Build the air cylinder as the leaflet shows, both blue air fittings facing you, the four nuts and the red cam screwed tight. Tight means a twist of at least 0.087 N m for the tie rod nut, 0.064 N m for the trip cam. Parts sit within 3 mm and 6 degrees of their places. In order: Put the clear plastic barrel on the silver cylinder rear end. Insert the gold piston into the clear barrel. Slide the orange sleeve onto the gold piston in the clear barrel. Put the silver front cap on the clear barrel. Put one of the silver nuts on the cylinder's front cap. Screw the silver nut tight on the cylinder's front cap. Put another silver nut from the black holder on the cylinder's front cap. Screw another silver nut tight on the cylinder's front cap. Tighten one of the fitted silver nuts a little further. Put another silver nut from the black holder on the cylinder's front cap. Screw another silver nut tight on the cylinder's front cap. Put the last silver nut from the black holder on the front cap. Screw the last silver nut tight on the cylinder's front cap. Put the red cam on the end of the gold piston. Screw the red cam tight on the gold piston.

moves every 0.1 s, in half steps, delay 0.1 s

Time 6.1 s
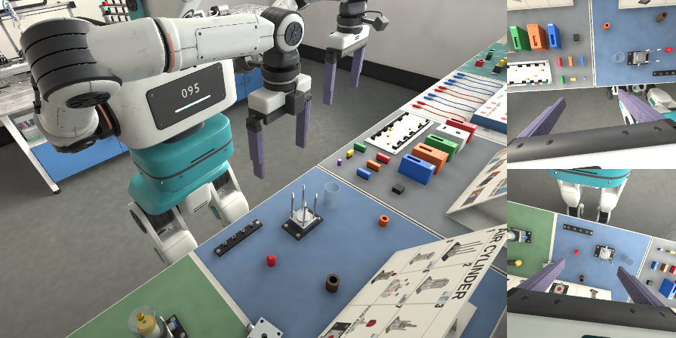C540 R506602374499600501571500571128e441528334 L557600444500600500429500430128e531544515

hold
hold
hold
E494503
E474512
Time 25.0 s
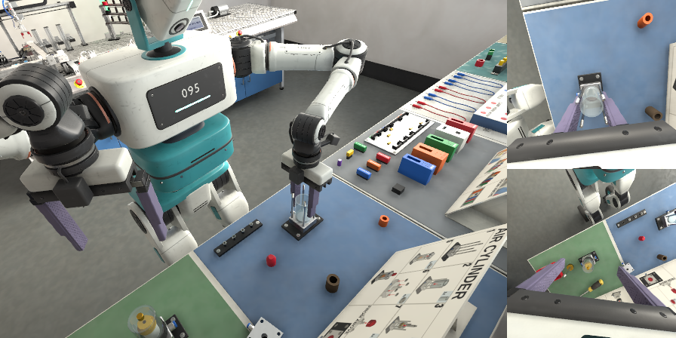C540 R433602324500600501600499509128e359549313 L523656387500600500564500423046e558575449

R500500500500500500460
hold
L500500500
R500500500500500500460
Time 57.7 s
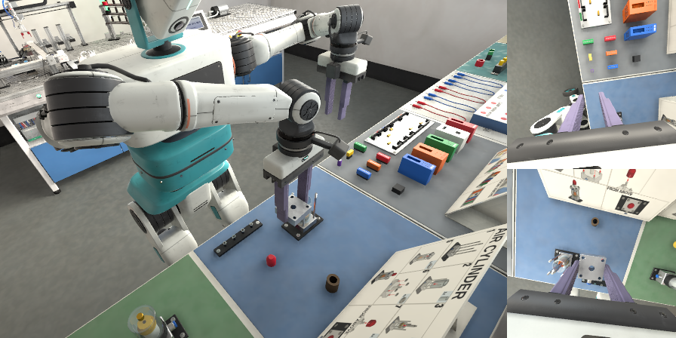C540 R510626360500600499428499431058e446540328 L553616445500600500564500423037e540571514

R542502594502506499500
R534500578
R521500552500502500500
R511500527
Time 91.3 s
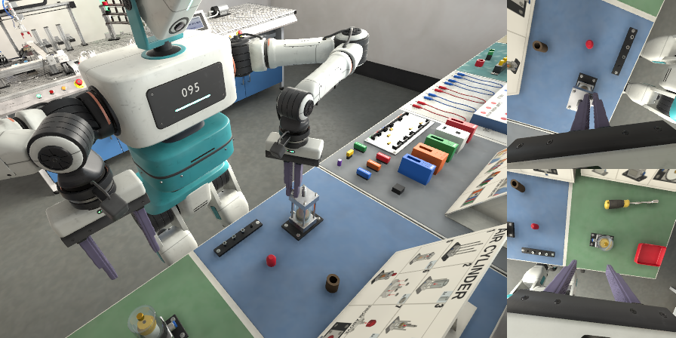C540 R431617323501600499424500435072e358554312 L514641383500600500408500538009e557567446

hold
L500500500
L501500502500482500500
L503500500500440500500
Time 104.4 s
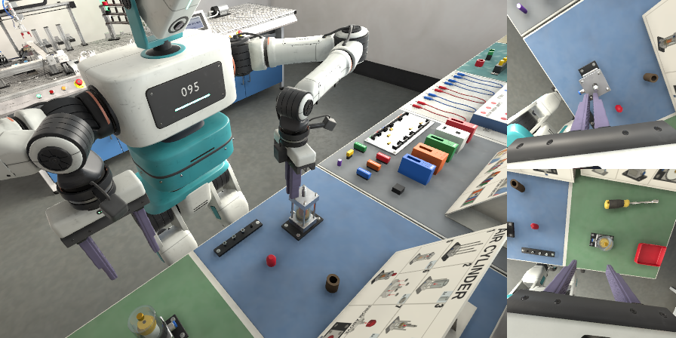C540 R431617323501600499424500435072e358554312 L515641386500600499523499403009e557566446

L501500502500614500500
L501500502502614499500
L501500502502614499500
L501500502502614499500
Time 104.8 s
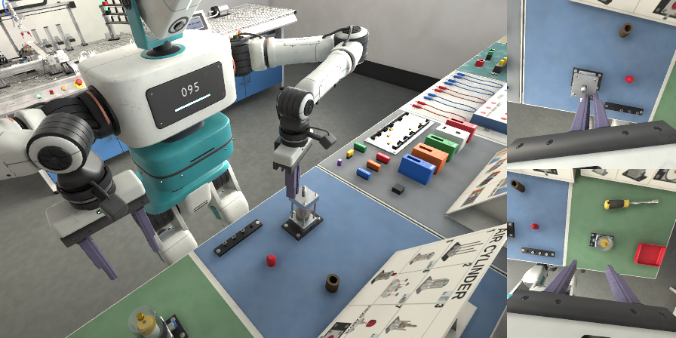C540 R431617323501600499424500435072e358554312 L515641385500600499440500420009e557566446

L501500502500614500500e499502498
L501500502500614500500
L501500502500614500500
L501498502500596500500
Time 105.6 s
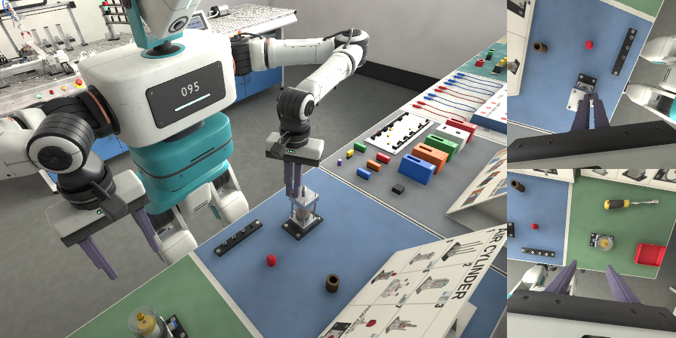C540 R431617323501600499424500435072e358554312 L513641383500600500408500539009e558568446

L498498501500500500507
hold
L500500500
Le499492498
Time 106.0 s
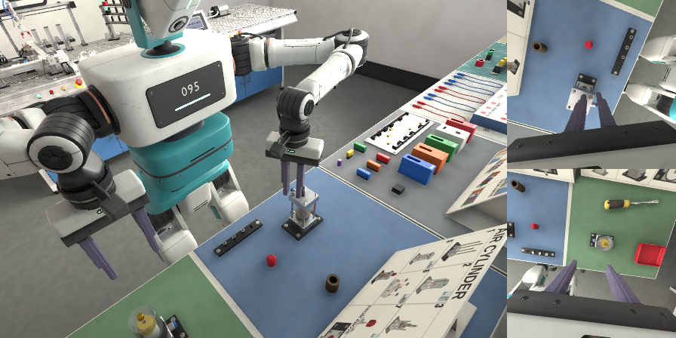C540 R431617323501600499424500435072e358554312 L513640384500600500408500539023e558568446

hold
L500498500500496500500
L500498500500460500500
L500500500500416500500
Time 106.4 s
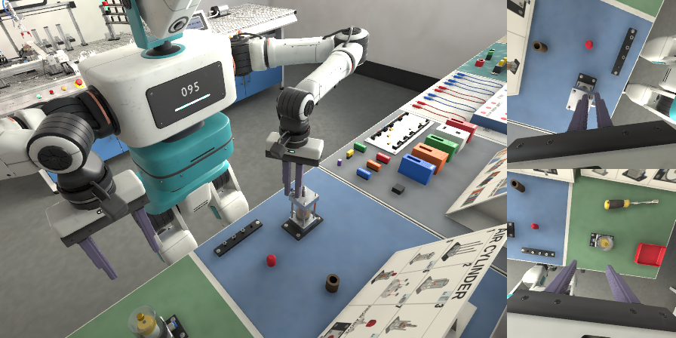C540 R431617323501600499424500435072e358554312 L513641383500600500408500539016e557567446

L500502500500394500500
L500502500500388500500
L499500498500386500500e500492500
L499500498500386500500
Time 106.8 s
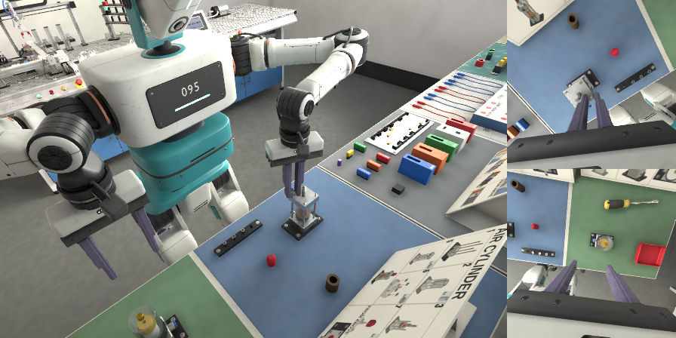C540 R431617323501600499424500435072e358554312 L515641384500600500406500466016e558568446

L500500500500386500500
L500500503500386500500
L501500502500388500500e501492504
L502500499500388500500
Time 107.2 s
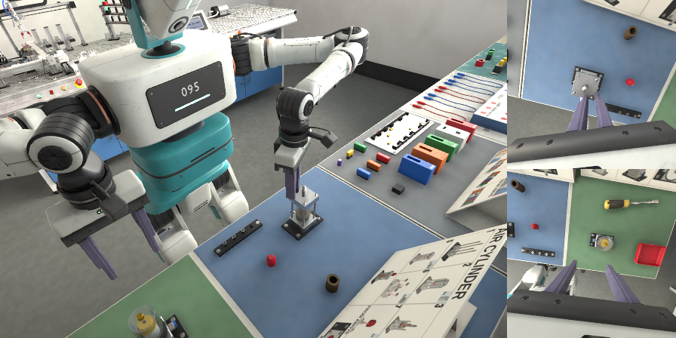C540 R431617323501600499424500435072e358554312 L515641385500600500465500406016e557567446

L502498499500386500500
L500498500500386500500
L500500500500386500500
L500502500500388500500e499494498
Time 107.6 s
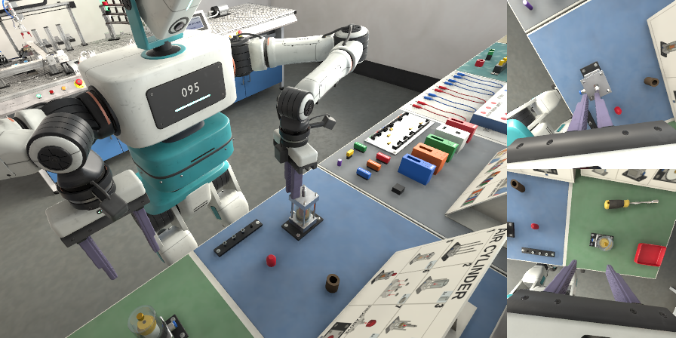C540 R431617323501600499424500435072e358554312 L515640387500600500549500413016e557566446

L500502500500388500500
L500500500499386498500
L498500501499386498500
L500498500500388500500e499494498
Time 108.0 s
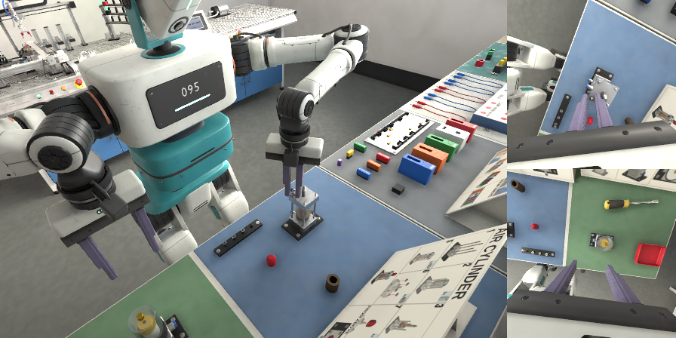C540 R431617323501600499424500435072e358554312 L514641388500600500595500470016e557565446

L500498500500406500500
L500500500500428500500
L498500501500452500500
L500500500500472500500
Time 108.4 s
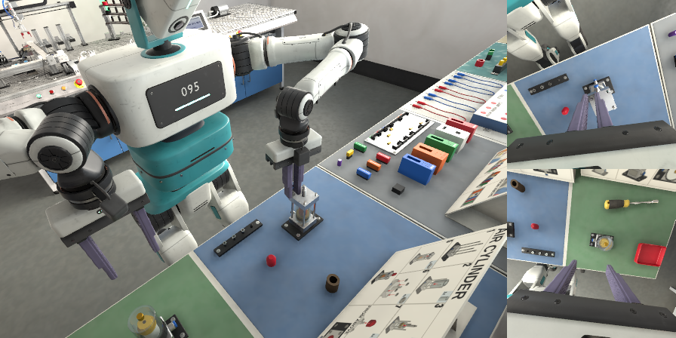C540 R431617323501600499424500435072e358554312 L512640387500600500587500549016e557564446

L500500500500488500500
L500500500500496500500
hold
hold
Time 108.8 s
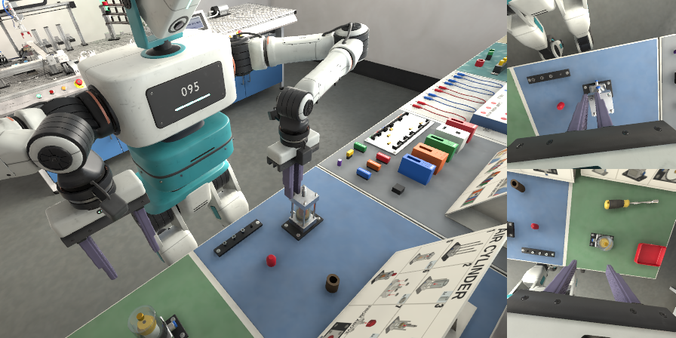C540 R431617323501600499424500435072e358554312 L512640387500600500579500561016e557564446

L500500500500500500484
hold
hold
hold
hold
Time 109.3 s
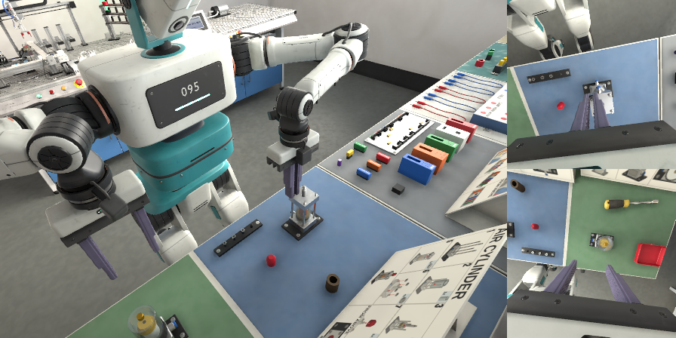C540 R431617323501600499424500435072e358554312 L512640387500600500579500561009e557564446

hold
L500500500500518500500
L503500500500564500500
L503500500500600500500e501498504
L502500499500612500500
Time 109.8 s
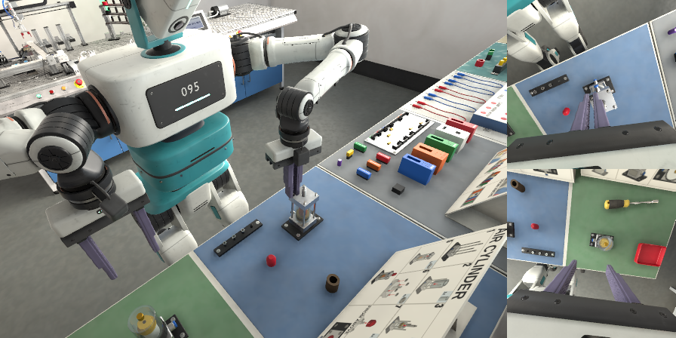C540 R431617323501600499424500435072e358554312 L512640387500600500595500532009e557565446

L502500499500614500500
L502500499500614500500
L500500500500614500500e501498502
L500500500500614500500
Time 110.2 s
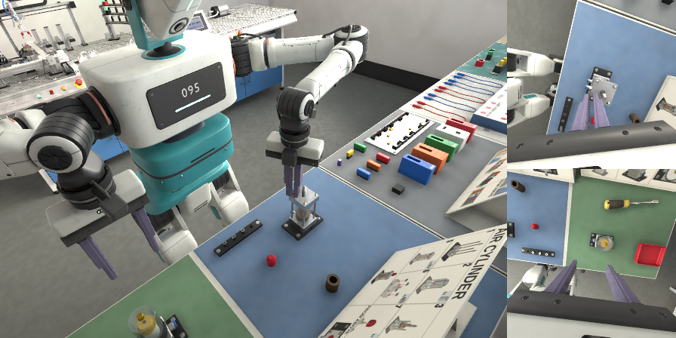C540 R431617323501600499424500435072e358554312 L514640388500600500586500449009e557566446

L498500501500614500500
L498500501500614500500
L497498502501614502500
L496500501501614502500e500498500
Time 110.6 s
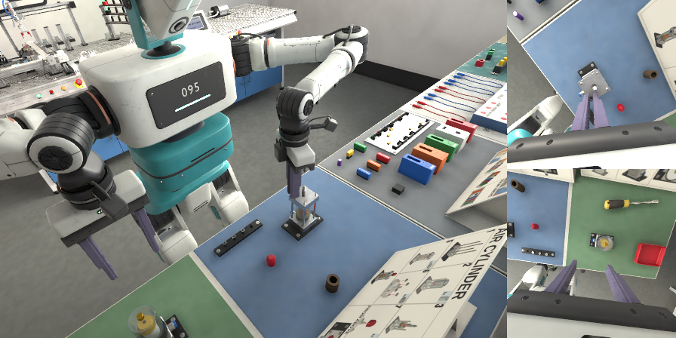C540 R431617323501600499424500435072e358554312 L516640386501600499516499401009e557566446

L498500501501614502500
L500500503502616499500
L501500502502616499500
L501500502500614500500e499500498
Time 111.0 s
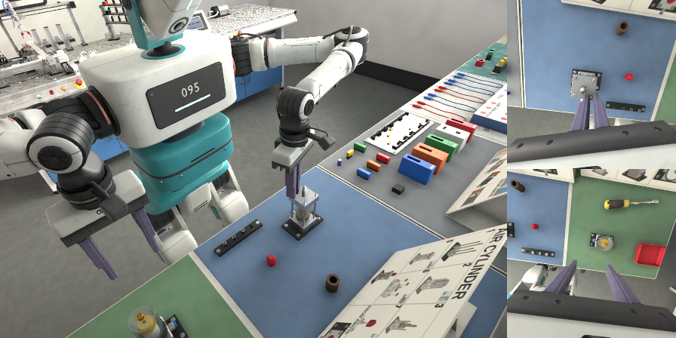C540 R431617323501600499424500435072e358554312 L515640384500600499434500425009e557567446

L501500502500596500500
L501500502500552500500
L501500502502514499500
hold
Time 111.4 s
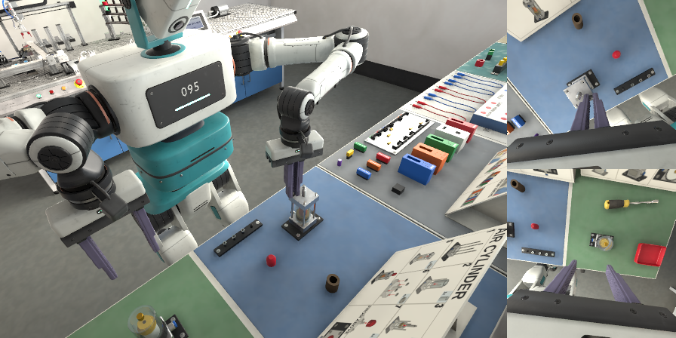C540 R431617323501600499424500435072e358554312 L515640383499600500404499470009e558567447

hold
L500500500500500500514
L500500500500500500510
hold
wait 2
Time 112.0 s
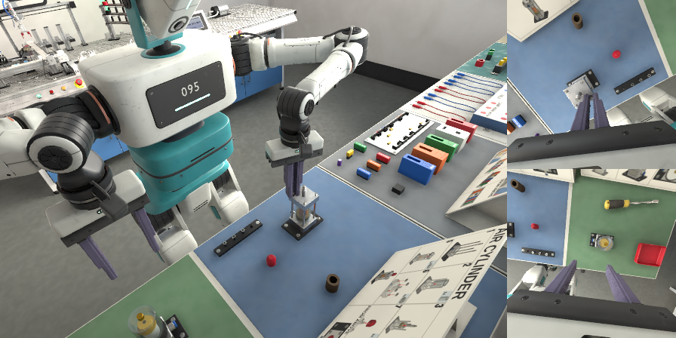C540 R431617323501600499424500435072e358554312 L515640384500600500404500471009e558567446

hold
L500494500
L498480501
L497464502
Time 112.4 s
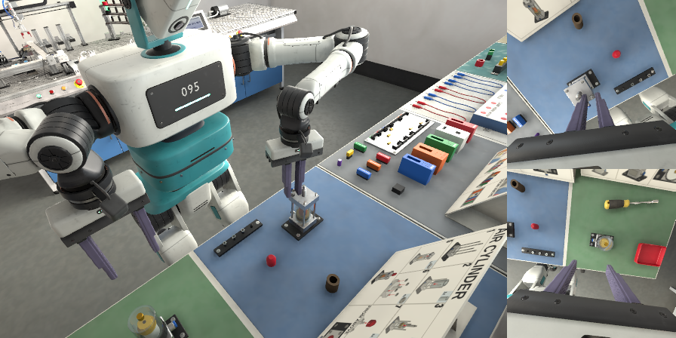C540 R431617323501600499424500435072e358554312 L515639384500600500404500470019e558567446

L497448502500496500500
L496446501500488500500
L488464497500476500500
L479486493500460500500
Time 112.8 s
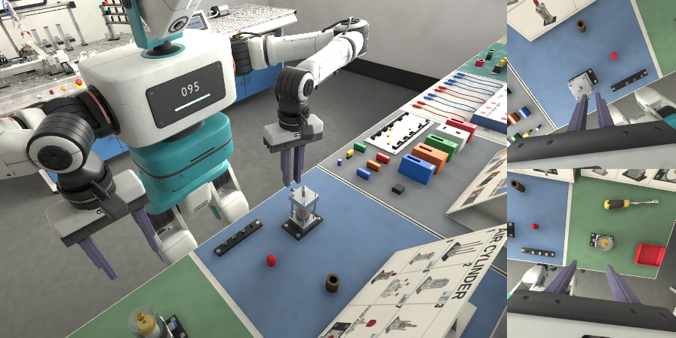C540 R431617323501600499424500435072e358554312 L514629384500600499407500464019e557562447

L470496491500440500500e490480475
L463500489501426502500
L458502490501416502500
L456504489500408500500
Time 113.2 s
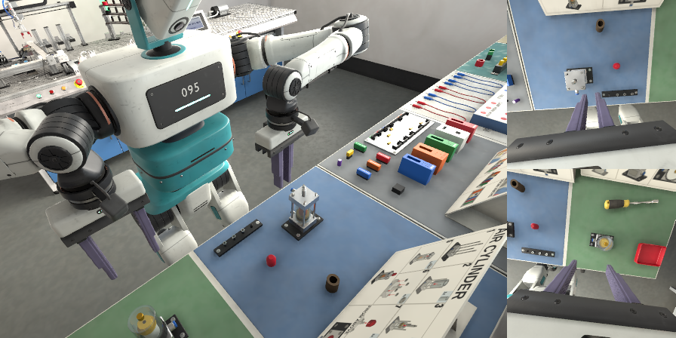C540 R431617323501600499424500435072e358554312 L507628383500600500434500425019e555558441

L454504491500404500500
L454502491500404500500e481478464
L454498491498406501500
L456498489498406501500
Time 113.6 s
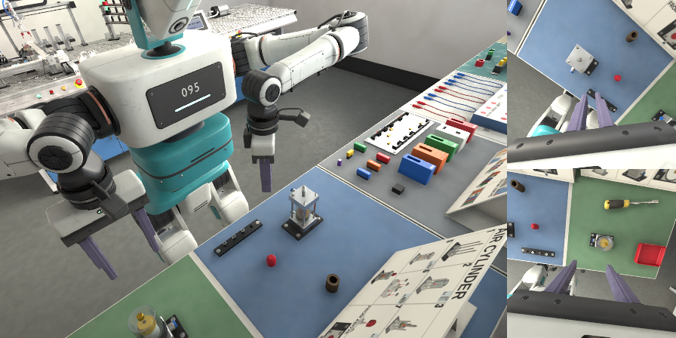C540 R431617323501600499424500435072e358554312 L497629382501600500500500400019e551555432

L454500491500404500500
L454502491500404500500
L453506492498408501500e474478467
L458520495498416501500e474484467
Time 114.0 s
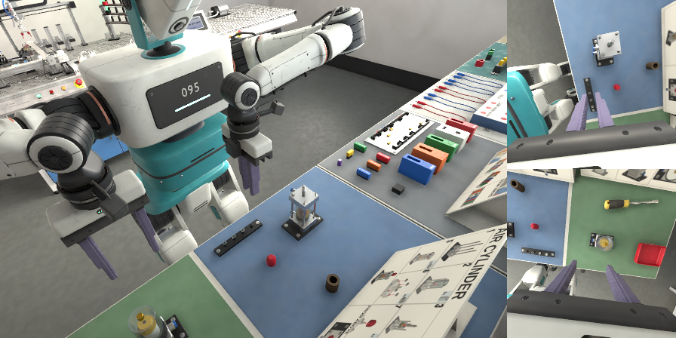C540 R431617323501600499424500435072e358554312 L486629381501600500566500425019e545550424

L466544496500432500500e478502466
L477566493498452501500e484522467
L487588493498472501500e491540469
L493600495498486501500e492550471
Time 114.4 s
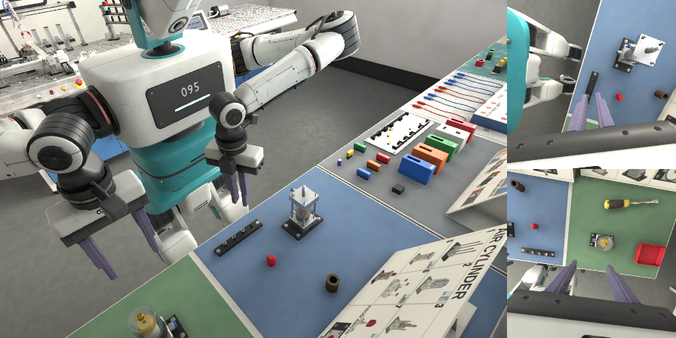C540 R431617323501600499424500435072e358554312 L479640380501600500593500462019e540550416

L498600497
L499584498
L500560500
L501540502
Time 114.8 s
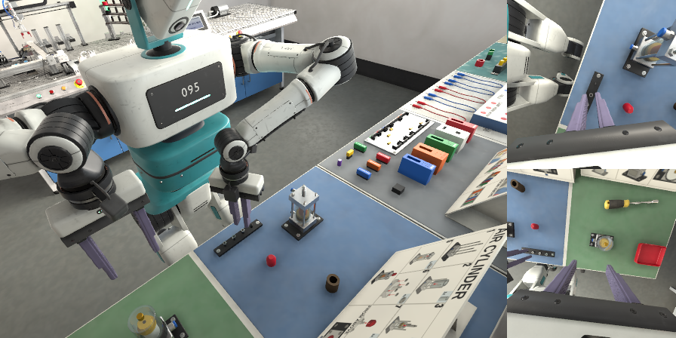C540 R431617323501600499424500435072e358554312 L478660380500600500594500466019e538562410

L498530501500500500500
L497520500
L497510500
L500504500
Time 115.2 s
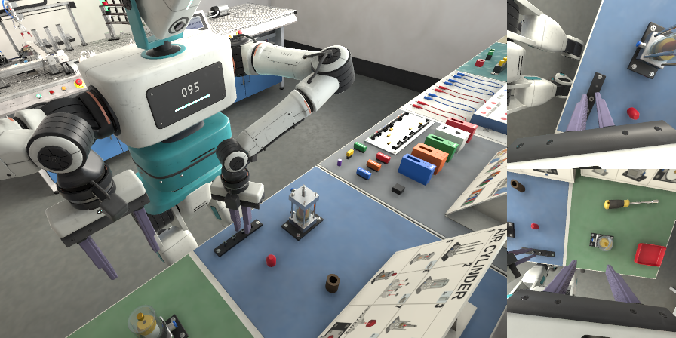C540 R431617323501600499424500435072e358554312 L478666380500600500594500466019e538566409

L500502500
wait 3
L499500498
hold
L500500497
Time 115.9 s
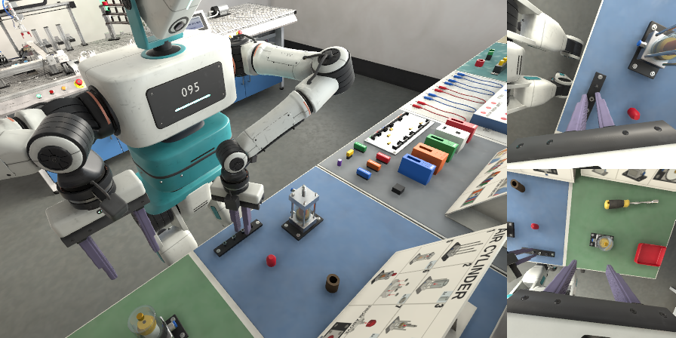C540 R431617323501600499424500435072e358554312 L478667380500600500594500466019e538567408

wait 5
L500500500500500500481
hold
hold
hold
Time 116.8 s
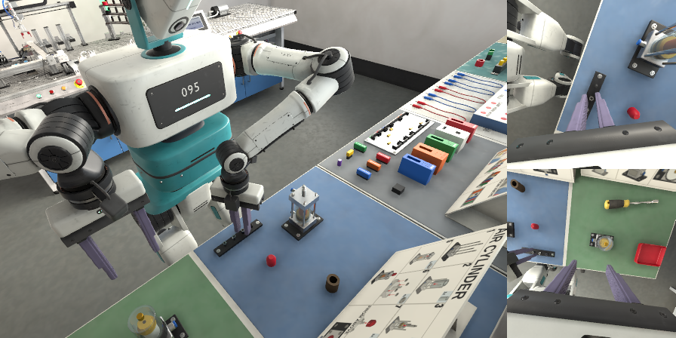C540 R431617323501600499424500435072e358554312 L478667379500600500594500466019e537567408

hold
hold
L500494500
L501482502
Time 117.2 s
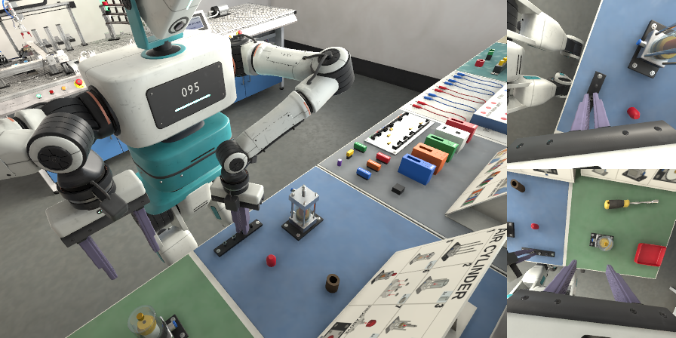C540 R431617323501600499424500435072e358554312 L478667379500600500594500466009e537567408

L501472502500494500500
L500464503500486500500
L497452502500472500500
L498434504500456500500
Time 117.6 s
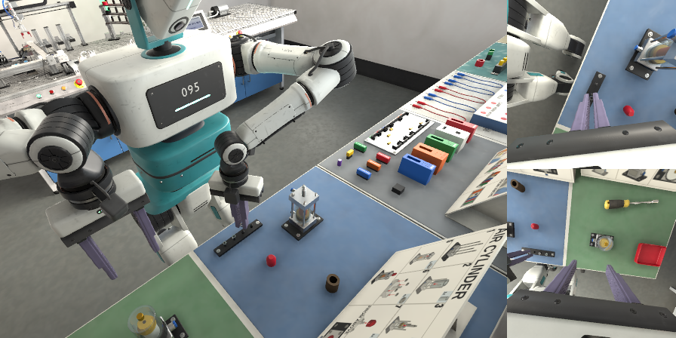C540 R431617323501600499424500435072e358554312 L477660380500600500596500473009e538564410

L498414501501440502500e502446519
L500398500503424500500
L508398501502414499500
L525410503502410499500
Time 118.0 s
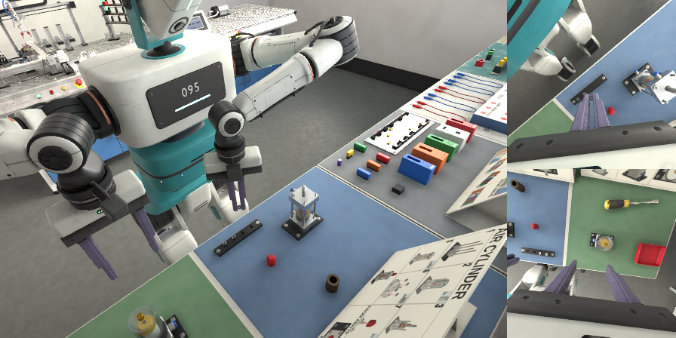C540 R431617323501600499424500435072e358554312 L476640379500600500597500523009e539552414

L552438507501406502500
L578472514501404502500
L596496521500402500500e538484580
L606502520502402499500
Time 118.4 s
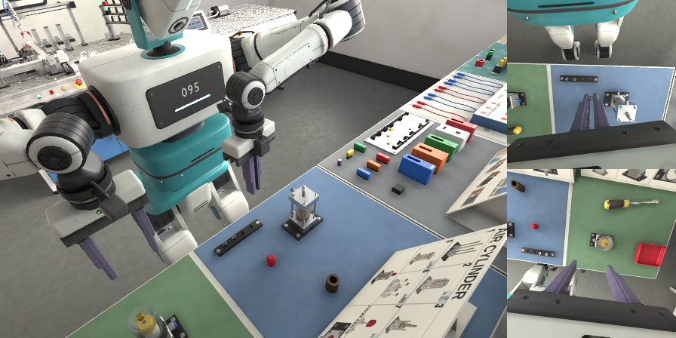C540 R431617323501600499424500435072e358554312 L489629381499600500557501582009e544544427

L608500516502404499500
L607498512502404499500
L599498508500412497500
L587498507500424497500
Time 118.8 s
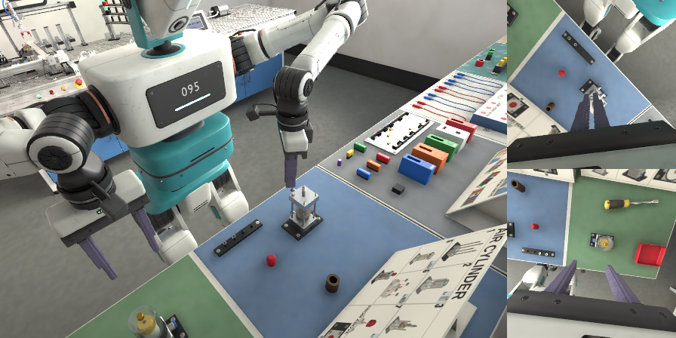C540 R431617323501600499424500435072e358554312 L512628383499600500487500599009e551543445

L568504505502438499500
L548512503502456499500e502500516
L530522502500474497500
L514530499499488498500
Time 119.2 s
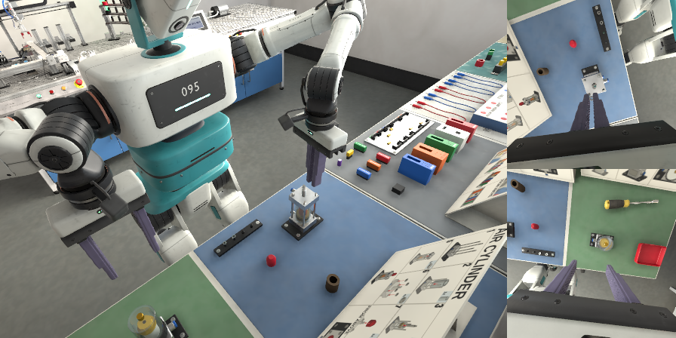C540 R431617323501600499424500435072e358554312 L525630383499600500450499586009e553544452

L506526498500496500500
L503512498
hold
hold
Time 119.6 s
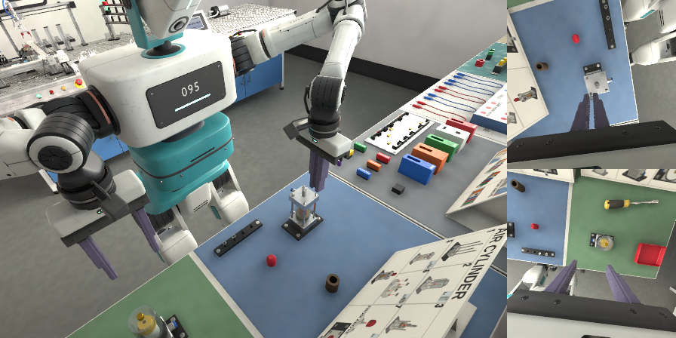C540 R431617323501600499424500435072e358554312 L528634383500600500445500583009e554546452

hold
L500500500
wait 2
L500502500500496500500
L502508499500488500500
L502510499500484500500
L500510500500484500500
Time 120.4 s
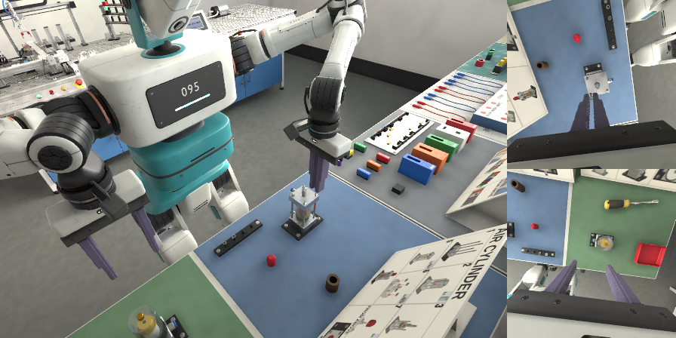C540 R431617323501600499424500435072e358554312 L528635383500600500443500582009e554546451

L498510501500484500500
L500510500500484500500
L500510497500484500500
L500508497500484500500
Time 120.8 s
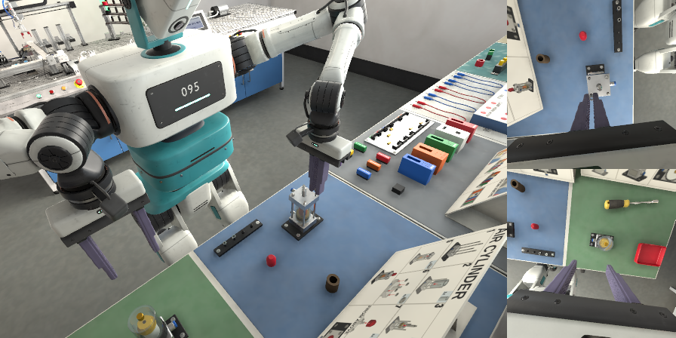C540 R431617323501600499424500435072e358554312 L528637382500600500433500574009e554547451

L500504497500488500500
L500504500
hold
L500502500
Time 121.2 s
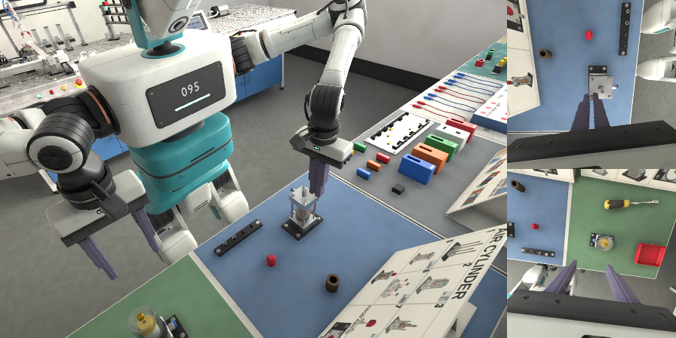C540 R431617323501600499424500435072e358554312 L528639382500600500426500567009e554547450

L500502500
hold
L500502500
L499502498
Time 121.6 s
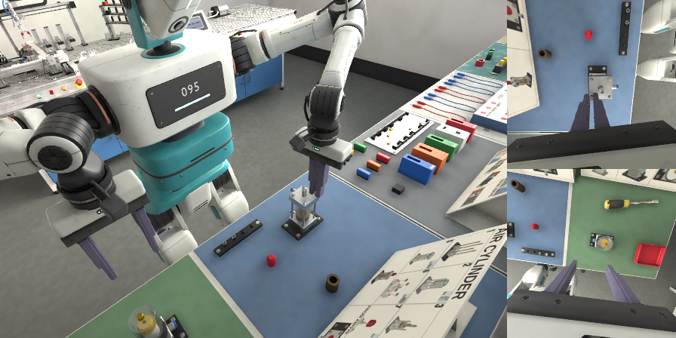C540 R431617323501600499424500435072e358554312 L528639382500600500426500567009e554547450

hold
L502502499
hold
L502502499
